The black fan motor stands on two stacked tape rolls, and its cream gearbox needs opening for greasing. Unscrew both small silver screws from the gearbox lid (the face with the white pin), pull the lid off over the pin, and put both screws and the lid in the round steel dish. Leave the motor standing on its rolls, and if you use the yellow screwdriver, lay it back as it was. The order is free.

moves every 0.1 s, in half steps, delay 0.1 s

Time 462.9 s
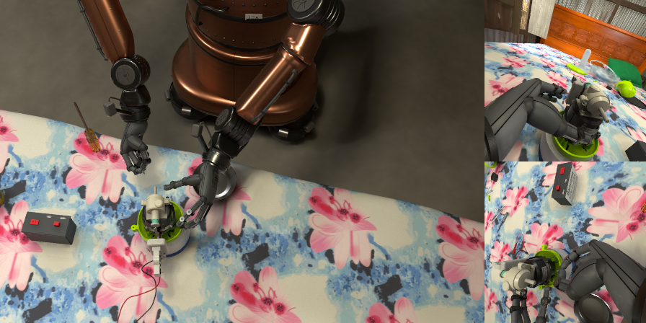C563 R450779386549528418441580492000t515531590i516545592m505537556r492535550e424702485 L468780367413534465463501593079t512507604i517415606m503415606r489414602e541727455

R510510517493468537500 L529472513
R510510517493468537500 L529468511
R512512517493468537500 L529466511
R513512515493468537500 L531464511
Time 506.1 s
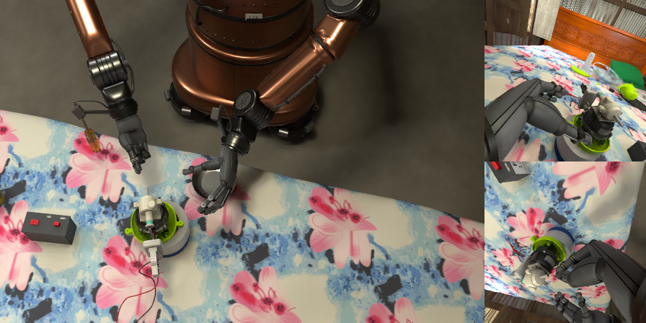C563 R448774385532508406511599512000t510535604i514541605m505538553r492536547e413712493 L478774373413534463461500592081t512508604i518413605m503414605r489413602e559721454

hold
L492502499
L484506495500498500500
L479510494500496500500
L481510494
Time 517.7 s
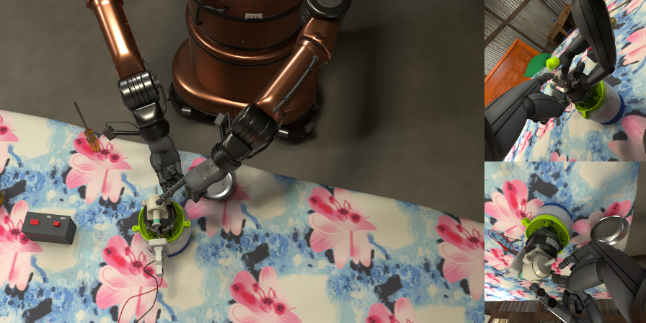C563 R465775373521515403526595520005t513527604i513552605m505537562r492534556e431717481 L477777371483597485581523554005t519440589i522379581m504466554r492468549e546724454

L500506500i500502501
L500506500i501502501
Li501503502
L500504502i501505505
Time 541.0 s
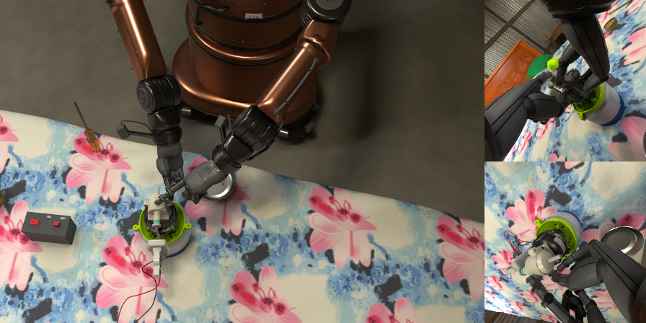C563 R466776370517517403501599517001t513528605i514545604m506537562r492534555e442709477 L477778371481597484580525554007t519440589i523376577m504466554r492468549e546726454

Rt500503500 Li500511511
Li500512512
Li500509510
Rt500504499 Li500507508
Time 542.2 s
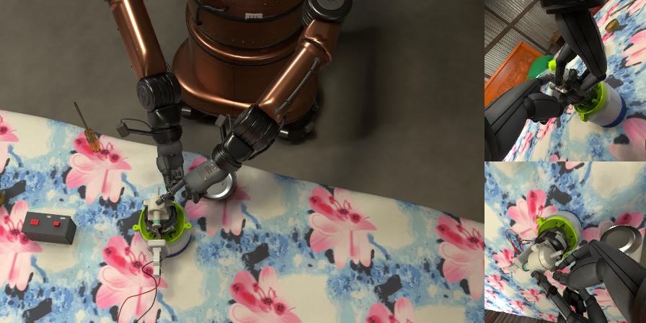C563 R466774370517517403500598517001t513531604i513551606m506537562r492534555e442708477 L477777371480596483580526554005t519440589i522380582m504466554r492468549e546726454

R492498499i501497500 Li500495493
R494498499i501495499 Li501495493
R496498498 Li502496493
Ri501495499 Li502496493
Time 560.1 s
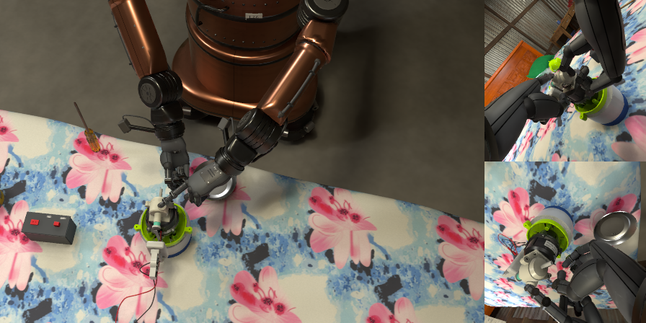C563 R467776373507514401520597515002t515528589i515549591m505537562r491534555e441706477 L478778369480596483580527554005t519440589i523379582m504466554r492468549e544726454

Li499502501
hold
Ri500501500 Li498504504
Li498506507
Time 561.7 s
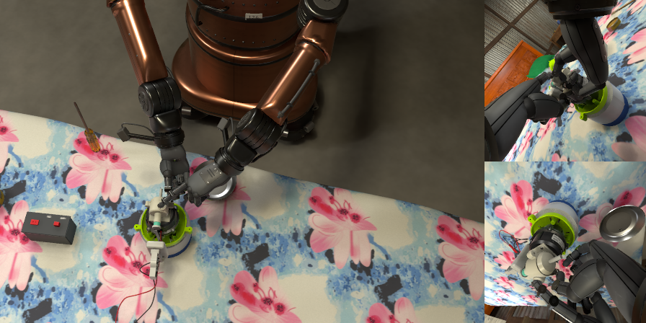C563 R468776368508514401520597515005t515526591i515552591m506537563r491533555e443712476 L478778369480596483580527554005t519440589i523380581m504466554r492468549e544726454

Li498506507
Li498505506
R500500498
R499500494 Li500505506
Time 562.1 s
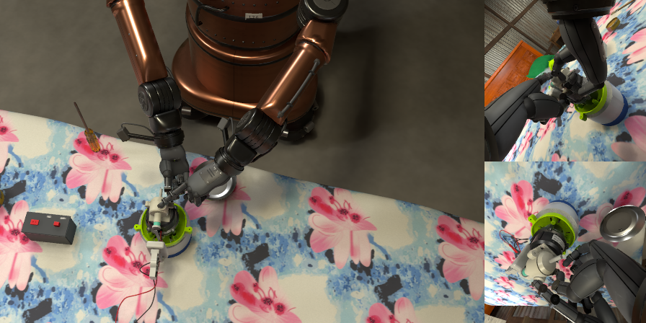C563 R467776368508514401520597515005t515526591i515552591m506537563r491533555e443713476 L478778369480596483580526554005t519440589i522379581m504466554r492468549e544726454

R501500492 Li500506507
R501500492 Li501507507
R499500494 Li501508508
R500500496 Li501507506
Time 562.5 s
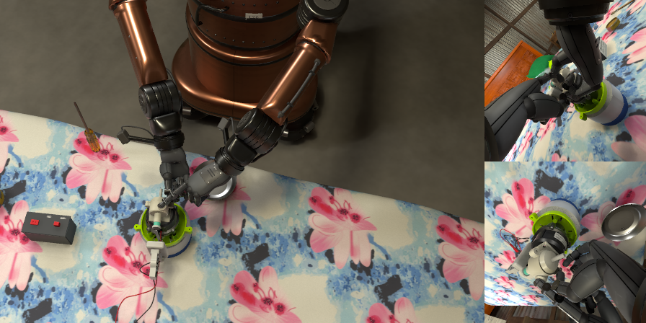C563 R468775366508514401520597515005t515526591i515552591m506537563r491533555e445715476 L478778369480596483580526554005t519440589i523379581m504466554r492468549e544726454

Li501507506
Li500507507
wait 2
R500500498t500505500i501495500 Li499507508
hold
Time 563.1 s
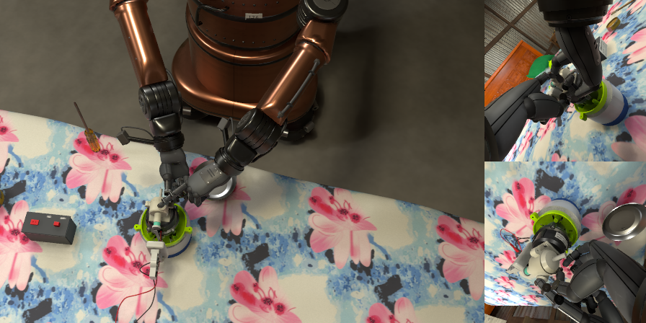C563 R468776366508514401520597515005t515527591i515552591m506537563r491533555e445715476 L478778369480596483580526554005t519440589i523379581m504466554r492468549e544726454

Ri500495500 Li499508508
Rt500503500i500495500
R500498498t500503500i499500500 Li499508508
Rt500503500i500501500
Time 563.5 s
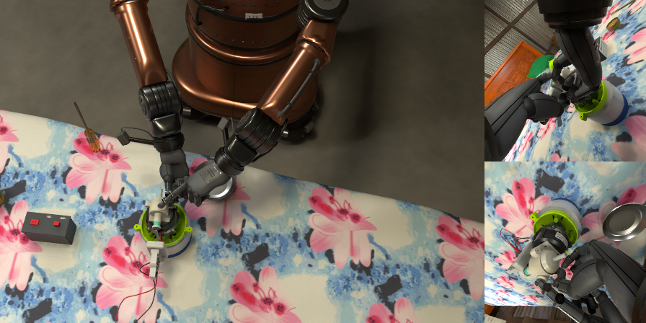C563 R468776366508514401520597515000t515531591i515547592m506537563r491533555e446716476 L478778369480596483580527554005t519440589i522380582m504466554r492468549e544726454

Rt500500499i500497499m500500499
Rt500501498i501494498m500500497r500501498
R500500500i501494497r500500497 Li500507507
Rt500502499m500500497 Li501507506
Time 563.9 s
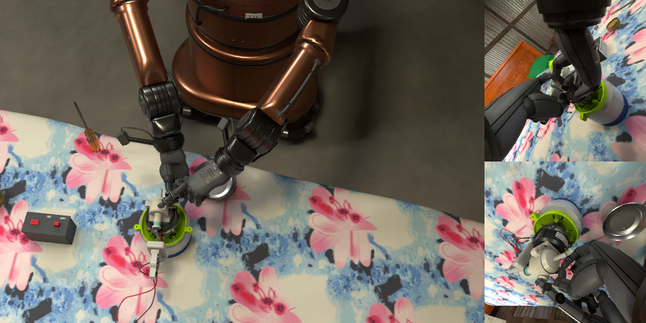C563 R468776366508514401520597515000t515532590i515547592m506537562r491533555e446716476 L478778369480596483580527554005t519440589i522380582m504466554r492468549e544726454

Ri501496498m500500497r500500498 Li501506505
Rr500500498
Rm500500497 Li501506506
Rr500501498 Li501506507
Li501505506
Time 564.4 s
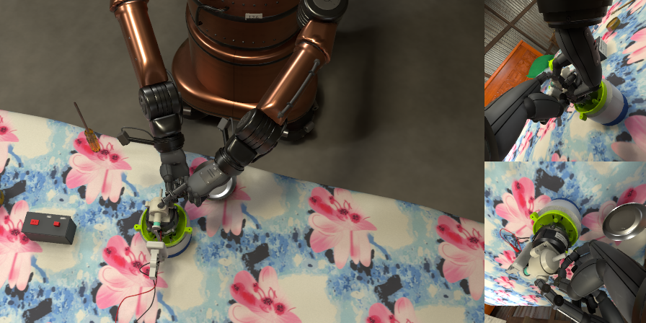C563 R468776366508514401520597515000t515532590i516546592m506537557r491534551e446716476 L478778369480596483580526554005t519440589i523379580m504466554r492468549e544726454

R500498500500500502500
R500498500500500504500 Li500505506
R500498500501500508500
R500498502501500510500 Li499506507
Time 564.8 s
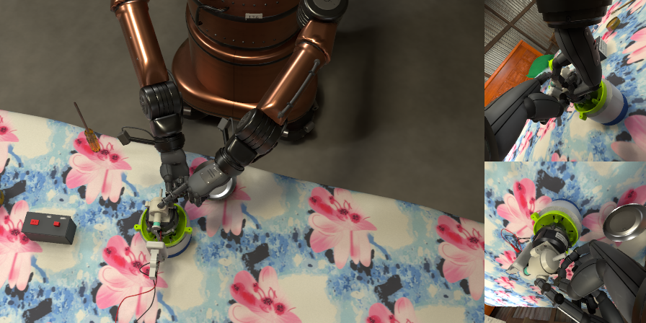C563 R468776366508514401518597515000t515532590i516546592m506537556r491535550e446715476 L478778369480596483580526554006t519440589i523378580m504466554r492468549e544726454

R502498502501500510500 Li498507508
R502498502501500508500 Li498508509
R500498502501500508500t501503498i501495497m500501499r500501499 Li498509509
R500498502i501494497m500501498 Li499507507
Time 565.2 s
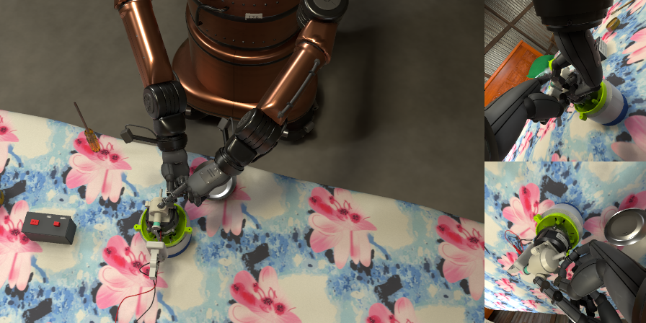C563 R468776366507515401511598516000t515532590i516546592m506537556r491535550e448713475 L478778369480596483580526554005t519440589i522379581m504466554r492468549e544726454

Rr500501498 Li500504503
Rm500500498 Li501503502
Li501504503
Li502505505
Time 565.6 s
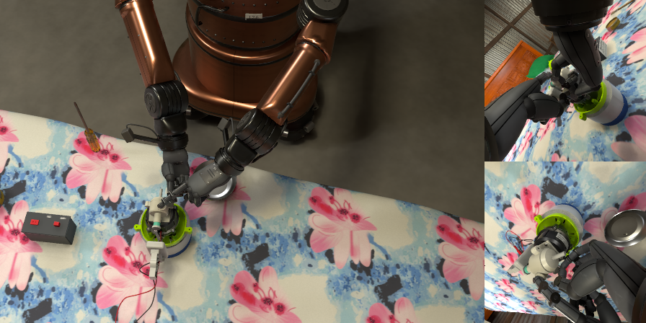C563 R468776366506515401510598516000t515533590i516546592m506538553r491536548e448713475 L478778369480596483580526554005t519440589i523378579m504466554r492468549e544726454

Li501506508
Li501505507
R500498502500500504500
R502498504501500508500i501494496 Li500507508
R502498504499500510500 Li499509509
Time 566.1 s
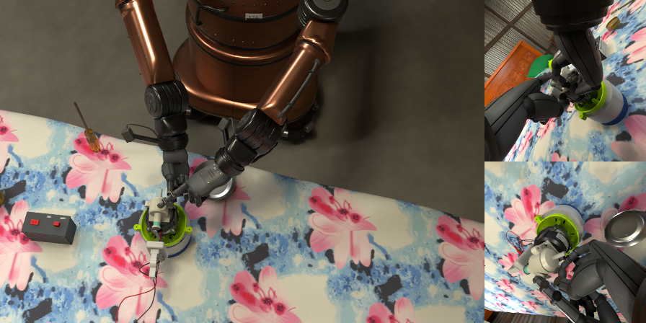C563 R468776366506515401509598516000t515533590i516546593m506538553r491536547e448712475 L478778369480596483580526554006t519440589i523378580m504466554r492468549e544726454

R500498502499500508500 Li498508508
R500498502500500504500t500502499i500496498 Li498505505
Li498505504
R500500498500500500500 L500500500500500500500
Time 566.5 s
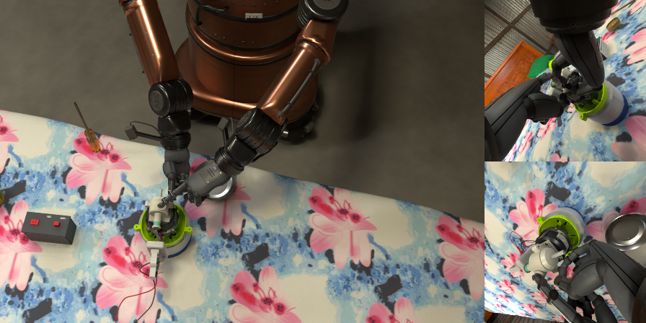C563 R468775367505515401503599515000t515534589i517543590m506538553r491536547e450710475 L478778369480596483580526554005t519440589i522379581m504466554r492468549e544726454

Li499506506
Rt500503499 Li500505505
Li501504505
Li502504505
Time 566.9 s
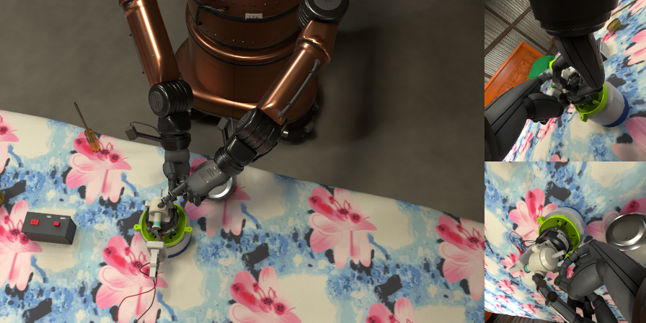C563 R468775367505515401503599515000t515534589i516543591m506538553r491536547e450711475 L478777369479596483580527553004t519440589i522381582m504466554r492468549e545726454

Rt500502499 Li502505506
R500500502t500499500i500502499m500500503r500499503 L502504500i502504504
Rt499495501i499507500m500498505r500499504 Li502503503
Rt500493502i499508501m500499508r501497506 Li501502502
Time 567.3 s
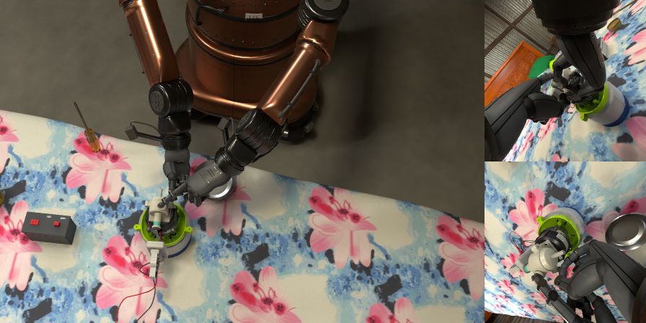C563 R468775367505515401503599515000t515534589i516544590m506537554r491535549e450710475 L478777369479596483580527554005t519440589i523380582m504466554r492468549e545726454

Rr500499506 Li500501501
Li499501501
Rm500500502 Li498501501
Ri500501500 Li497502502
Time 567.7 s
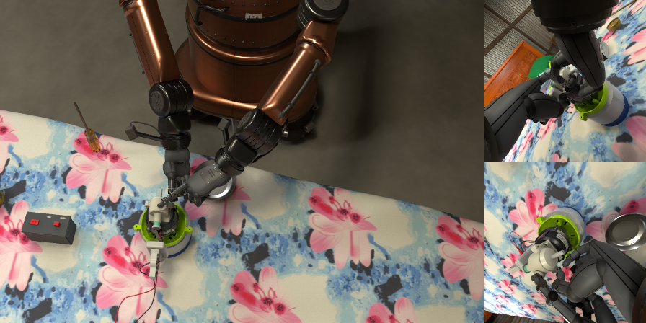C563 R468775367505515401503599515004t515527591i515551592m506536561r491534555e450710475 L478778369479596483580527554005t519440589i523379581m504466554r492468549e544726454

Li497502503
R500500500501500494500 Li498503504
R498500500502500482500 L500502500i499504505
R496500500504500474500 L500504500i501505505
R496500500505498471500 Li502503503
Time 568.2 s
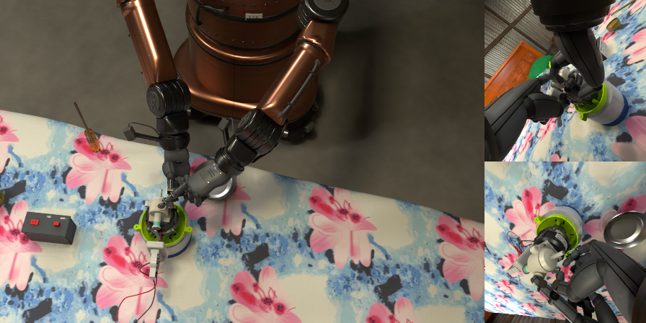C563 R468776367506516401510598516005t515527591i515552592m506536562r491534556e448712475 L478778369479596483580527553005t519440589i521379581m504466554r492468549e544726454

R498500500505498471500 Li503501501
R496500498503500472500 Li503502501
R496500498504500476500 Li503503502
R498500496 Li502504503
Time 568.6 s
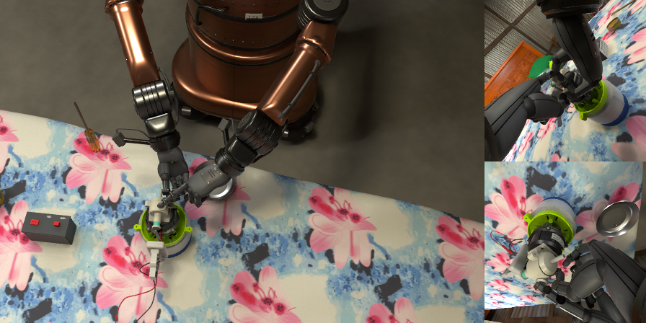C563 R468776367511518402531593520005t515527591i515552592m506536562r491534556e443718477 L478778369479596483580527554006t519440589i523378580m504466554r492468549e544726455

Li501505505
R500500498 Li499506507
Li498505506
Rt500499500 Li497505506
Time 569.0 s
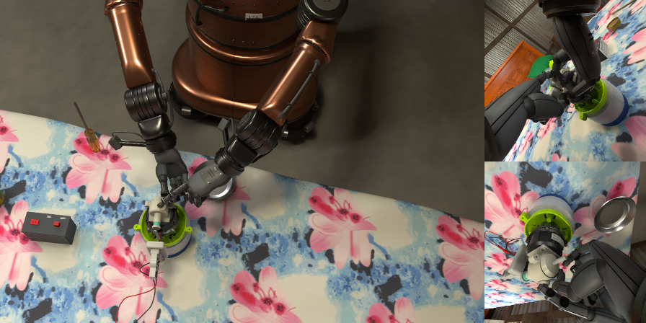C563 R467776366512519402536591522004t514527590i515552592m506536562r491534556e444721477 L478778369479596483580527554005t519440589i523379580m504466554r492468549e544726455

Li497505506
hold
Li499505506
Li500505506
Li501505506
R500498498t501499500 Li502506506
Li502506506
Rt501499501 Li502506506
